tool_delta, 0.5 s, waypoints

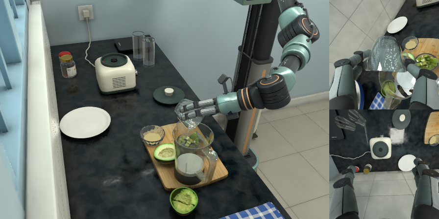R -190 331 1225, 0 100 0, 33 0 -94, 126, tips 0 -75 146, 12 74 147, -12 74 147. L 90 528 686, -85 49 20, 49 57 66, 63, tips 0 44 145, 12 -35 146, -12 -37 146. Camera 786, 2 60 80, 100 -3 0

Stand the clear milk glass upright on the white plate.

R500500500 L520515520467467547485t500480497i500516497m500517497
